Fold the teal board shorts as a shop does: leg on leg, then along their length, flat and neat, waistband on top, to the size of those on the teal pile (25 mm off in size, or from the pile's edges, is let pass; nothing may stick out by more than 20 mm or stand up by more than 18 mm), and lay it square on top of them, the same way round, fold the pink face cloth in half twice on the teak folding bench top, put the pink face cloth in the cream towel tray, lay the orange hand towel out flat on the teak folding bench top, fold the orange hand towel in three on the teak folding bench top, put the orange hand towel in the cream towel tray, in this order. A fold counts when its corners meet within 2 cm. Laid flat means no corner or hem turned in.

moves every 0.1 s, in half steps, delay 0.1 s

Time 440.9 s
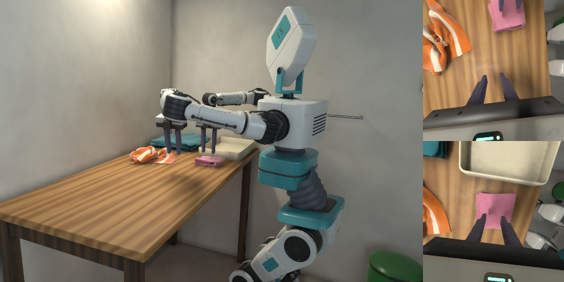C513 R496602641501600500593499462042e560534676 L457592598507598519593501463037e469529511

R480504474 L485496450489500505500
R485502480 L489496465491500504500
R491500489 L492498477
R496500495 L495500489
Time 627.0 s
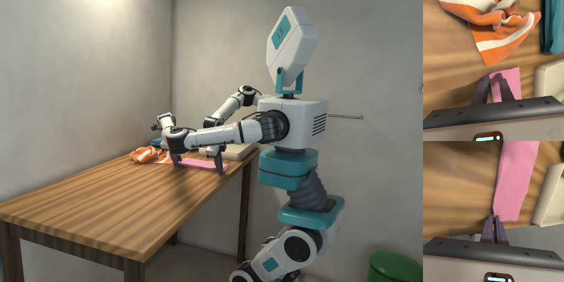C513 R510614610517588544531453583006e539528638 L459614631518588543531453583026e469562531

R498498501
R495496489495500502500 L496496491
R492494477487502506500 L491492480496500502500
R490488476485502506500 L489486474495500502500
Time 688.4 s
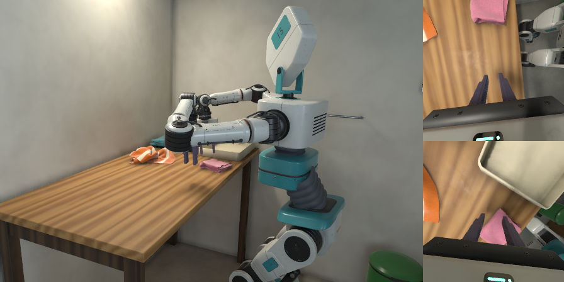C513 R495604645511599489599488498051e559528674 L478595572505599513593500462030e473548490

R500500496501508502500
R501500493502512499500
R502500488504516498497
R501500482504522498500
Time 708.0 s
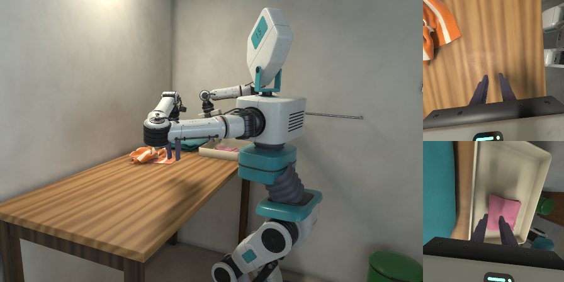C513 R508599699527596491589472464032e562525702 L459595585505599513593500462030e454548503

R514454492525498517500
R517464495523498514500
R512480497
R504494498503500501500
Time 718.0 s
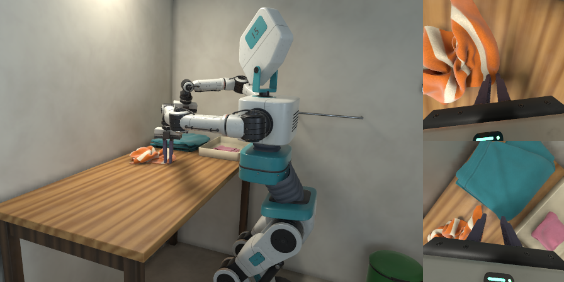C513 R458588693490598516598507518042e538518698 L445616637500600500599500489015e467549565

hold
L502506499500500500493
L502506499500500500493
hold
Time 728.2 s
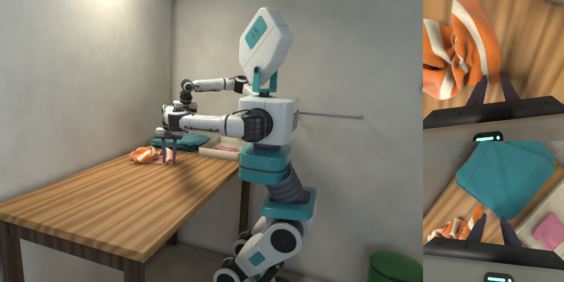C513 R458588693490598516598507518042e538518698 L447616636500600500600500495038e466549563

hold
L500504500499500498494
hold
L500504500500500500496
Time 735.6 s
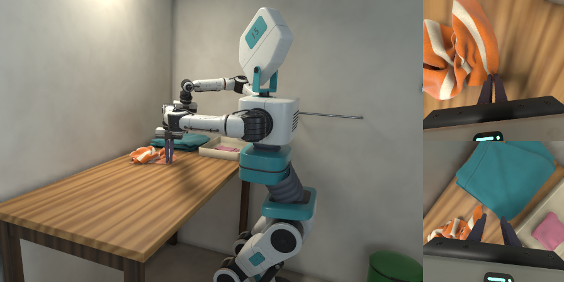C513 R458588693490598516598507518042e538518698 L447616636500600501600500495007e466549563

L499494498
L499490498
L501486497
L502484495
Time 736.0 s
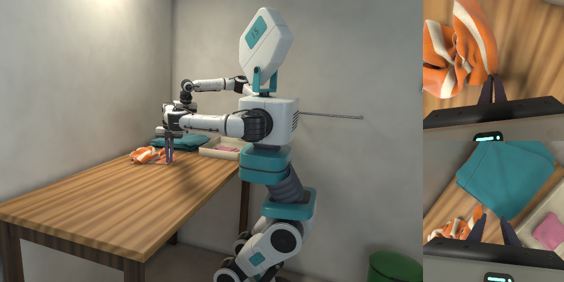C513 R458588693490598516598507518042e538518698 L447615636500600500600500495006e466549563

L502486495500500500490
L501492497
hold
hold
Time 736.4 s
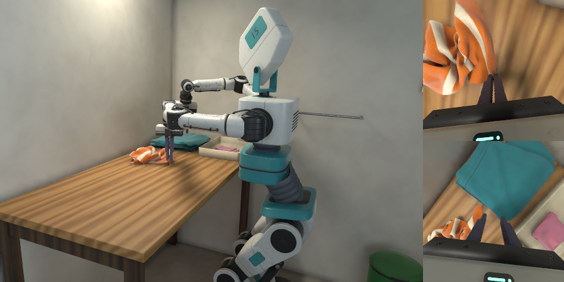C513 R458588693490598516598507518042e538518698 L447612635500600500600500495006e465547562

hold
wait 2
L501498497
L503498492
L506496484
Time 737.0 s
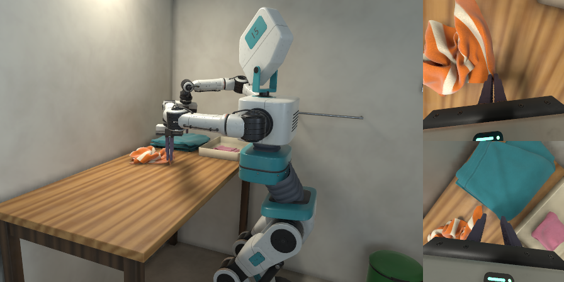C513 R458588693490598516598507518042e538518698 L447612635500600500600500495005e465547561

L507496477500498500500
L511494471
L513492466497498499500
L514492463497496499500
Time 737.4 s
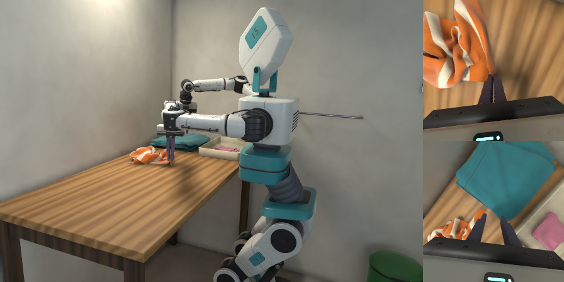C513 R458588693490598516598507518042e538518698 L449611630499600501600501496005e462547555

L516496462
L516498462499498498500
L518500462499496498500
L519500463
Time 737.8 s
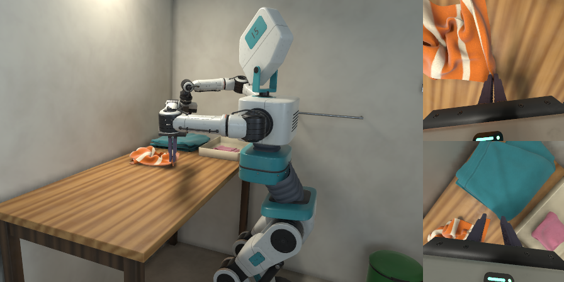C513 R458588693490598516598507518042e538518698 L453609621500600500600500498005e459547547

L519500463500496500500
L519500463
L519500463499496498500
L520500465
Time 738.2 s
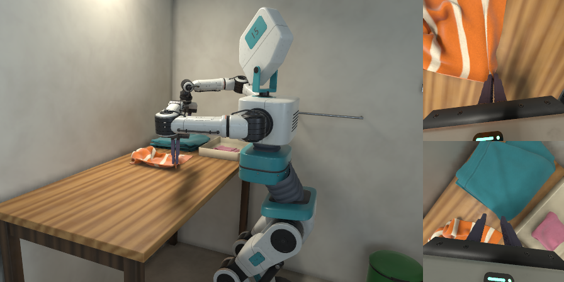C513 R458588693490598516598507518042e538518698 L457609612500600500600500501005e457548538

L518500466
L516500471498498501500
L514500477498496501500
L511500484
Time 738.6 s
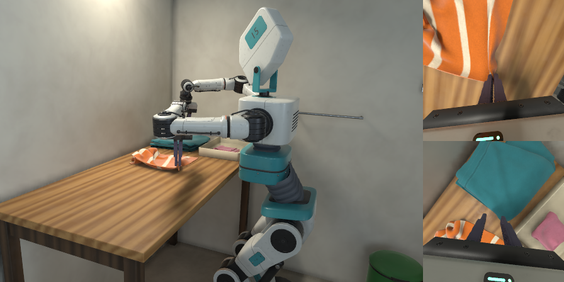C513 R458588693490598516598507518042e538518698 L461609606499600500600501502005e456548531

L507500491499498498500
L502500495
hold
hold
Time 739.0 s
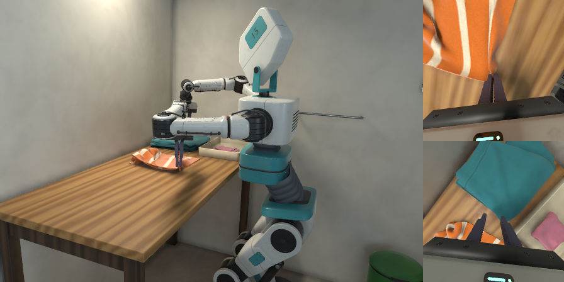C513 R458588693490598516598507518042e538518698 L462609604500600500600500503005e456548529

hold
hold
hold
hold
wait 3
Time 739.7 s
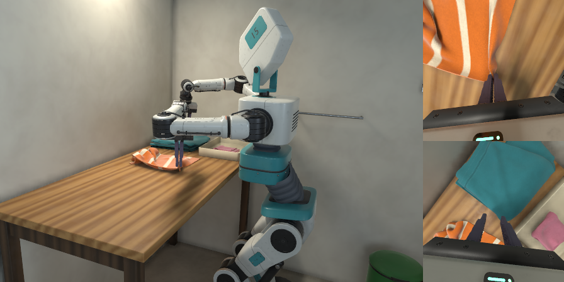C513 R458588693490598516598507518042e538518698 L462609604500600499600500503005e456548529

hold
R503500492500502500500
R506500484497506499503
R510502474497510497500
R516506461495514498507
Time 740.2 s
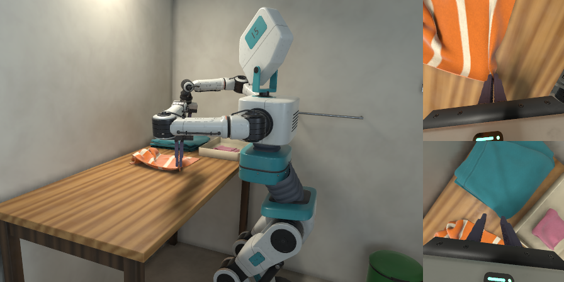C513 R459588690491598515599507514042e538518698 L462609604500600499600500503005e456548529

R523510448492518497500
R527514442491522495504
R529520442491524495500
R532524443491524495500
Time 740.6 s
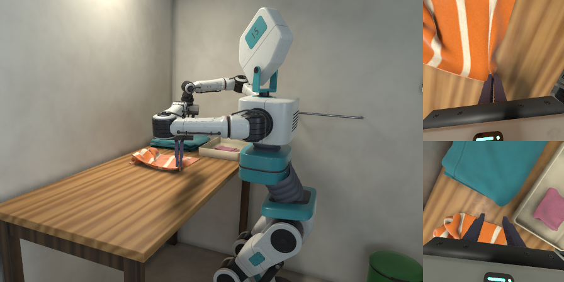C513 R464591679495599511600505499052e537518697 L462609604500600499600500503005e456548529

R533526446491524495500
R532528449490524498500
R532534453491522500500
R532538458493522499500
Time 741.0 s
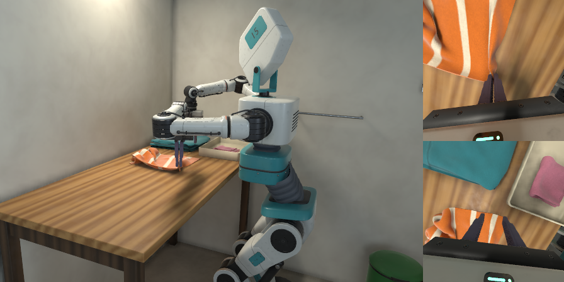C513 R470596668499600506598502482052e537518698 L462609604500600499600500503005e456548529

R529536466493518499500
R524530474493514499500
R517522484496510500500
R509514490497506499500
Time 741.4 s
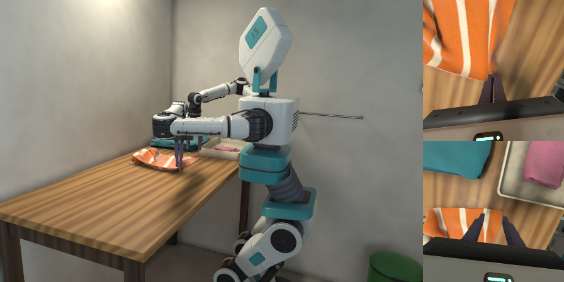C513 R476603660500600501595500468052e538521699 L462609604500600500600500503005e456548529

R504508494
hold
hold
hold
R500498500498458501500e503498501
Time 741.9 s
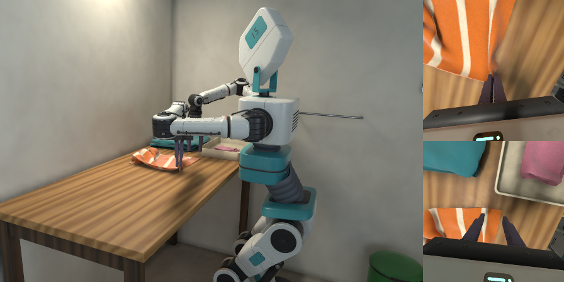C513 R478606659500600500594500466052e538522700 L462609604500600499600500503005e456548529

R500498500498414501500 L500500500502502499500
R500500500500400500500 L500500500503504501500
R500502500500400500500 L500500500503506501500
R501500502500400500500 L500500500504506500500
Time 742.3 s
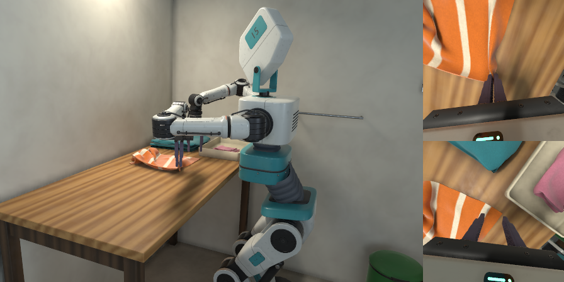C513 R478605659500600499600500507053e538523700 L462609604500600500600500502005e456548529

R500500500500400500500 L500500500506508499500
R500500500500400500500e501504502 L500500500504510500500
R500500500500398500500 L500500500504508498500
R500500500500398500500 L500500500505510498500
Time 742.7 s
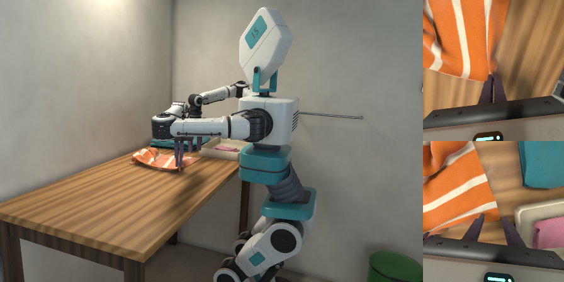C513 R478606659501600500566500575053e538525701 L462609604500600504600500496005e456549526

R500500500500400500500 L500500500506510499500
R500500500500400500500 L500500500504510500500
R500500500497400499500 L500500500504510500500
R500500500499400498500e501504502 L500500500504508500500
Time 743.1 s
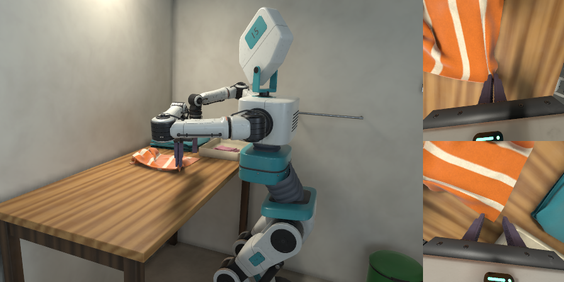C513 R478605659501600500485500599053e538528701 L462609604501600508599500488005e456550524

R500500500500400500500 L500500500504506500500
R500500500500400500500 L500500500502504499500
R500500500500406500500 L500500500500504500500
R500500500500442500500
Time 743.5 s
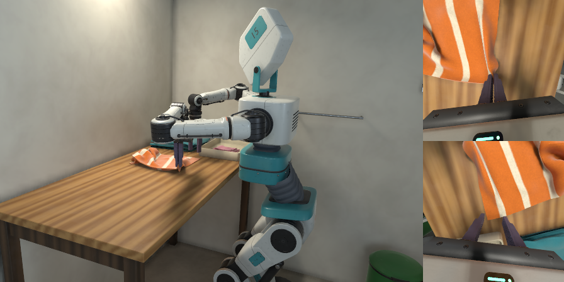C513 R478605659501600501420501560053e538530702 L462609604502599510599500483005e456550522

hold
R500500500500498500500
hold
R500502500
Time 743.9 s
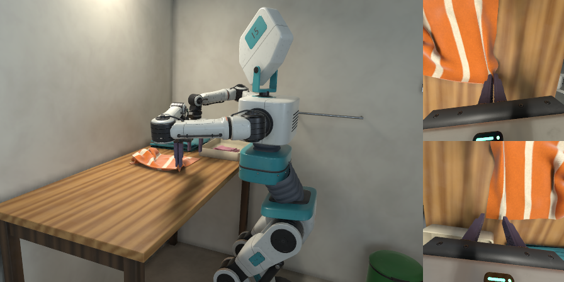C513 R478605659501600501407500537052e538531702 L462609604502599510598500483005e456550522

R500504500
R500508500
R500514500
R500520500498500501500
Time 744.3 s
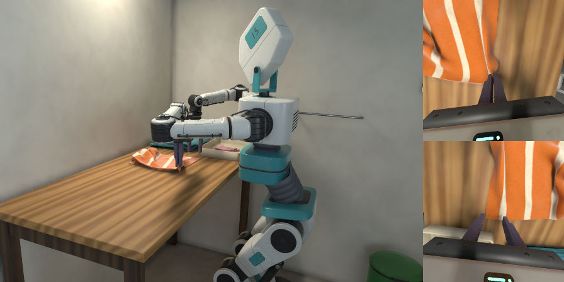C513 R478607659501600501407500537052e538531702 L462609604502599510598500483005e456550522

R500526500
R500528500e497504499
R499526498
R499520498
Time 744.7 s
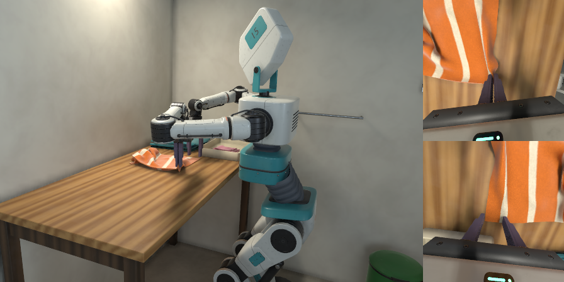C513 R478612659501600500407501537052e538533702 L462609604502599510598500483005e456550522

R500516500
R500510500
hold
R500502500
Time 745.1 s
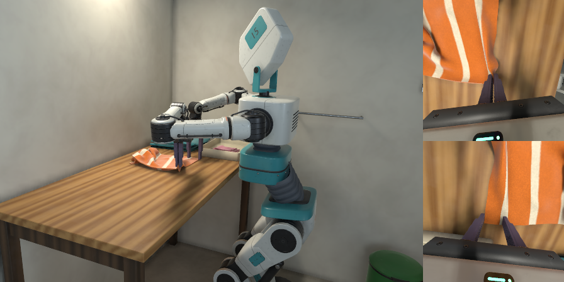C513 R478615659500600500407500537052e537534702 L462609604502599510598500483005e456550522

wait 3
R500502500
R500504500
hold
R500504500
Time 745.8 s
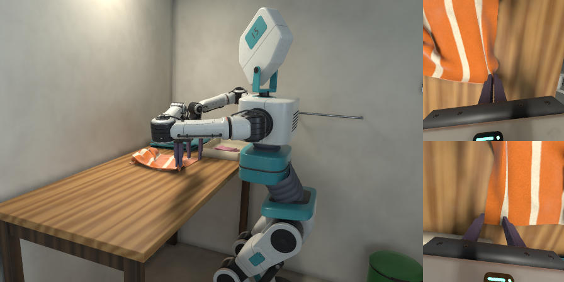C513 R478616659500600500407500537052e537535702 L462609604502599510598500483005e456550522

hold
R500504500498500501495
R500506500
R500506500500500500500
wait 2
